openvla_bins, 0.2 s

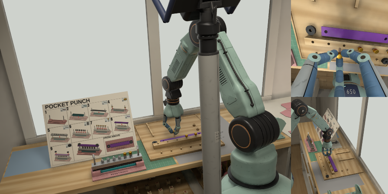R 141 165 1395, 8 92 38, 99 -1 -17, 9, tips 0 -13 146, 11 6 147, -11 6 147. Base. Camera 787, -7 -92 -38

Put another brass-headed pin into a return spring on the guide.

102 124 110 128 128 128 0 128 128 128 128 128 128 128 128 128 128 128 128
